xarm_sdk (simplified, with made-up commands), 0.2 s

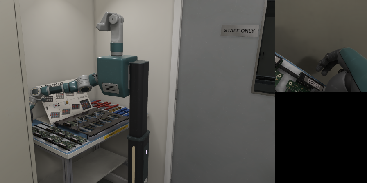R 626 188 51, 0 -1 -100, 17 99 -1, 35, tips 15 22 124, 24 72 125, 7 72 125, -10 40 66, -21 39 60. Base. Camera -602 1187 669, 39 -89 -26, -91 -41 2
arm.set_servo_cartesian([626.0, 187.6, 50.8, -179.7, -0.1, 170.4])
arm.set_gripper_position(312)
arm.move_thumb(15.4, 21.9, 124.3)
arm.move_index(24.2, 72.3, 125.3)
arm.move_middle(6.5, 72.1, 125.4)
arm.move_ring(-9.6, 40.1, 65.6)
arm.move_little(-21.1, 39.2, 59.8)
base.move(0.0, 0.0, 0.0)

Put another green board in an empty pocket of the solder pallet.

arm.set_servo_cartesian([627.4, 187.9, 48.9, -179.9, 0.2, 170.3])
arm.set_gripper_position(310)
arm.move_thumb(15.6, 22.7, 124.3)
arm.move_middle(6.5, 71.3, 125.4)
arm.move_ring(-9.7, 40.2, 65.7)
arm.move_little(-21.5, 39.3, 59.2)
base.move(0.0, -0.1, 0.0)
